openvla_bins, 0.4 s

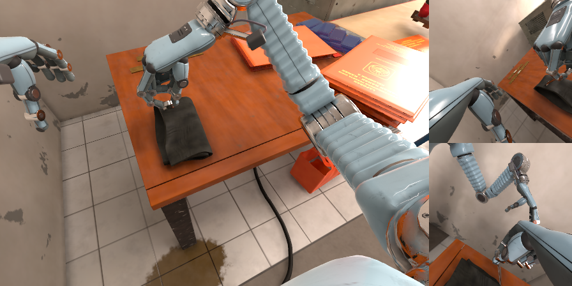R -100 -89 449, 0 61 79, -94 26 -21, 0, tips 18 75 126, 17 103 127, 6 63 81, -10 65 58, -22 62 51. L -293 -85 389, 0 62 79, 13 78 -61, 108, tips 16 -23 126, 25 -155 127, 7 -155 127, -11 -156 122, -28 -156 103. Camera 476, 0 -62 -79

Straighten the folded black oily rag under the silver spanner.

127 129 145 128 128 128 0 128 128 128 128 128 128 128 128 128 128 128 128 128 128 128 128 128 128 128 128 128 255 128 128 128 128 128 128 128 128 128 128 128 128 128 128 128
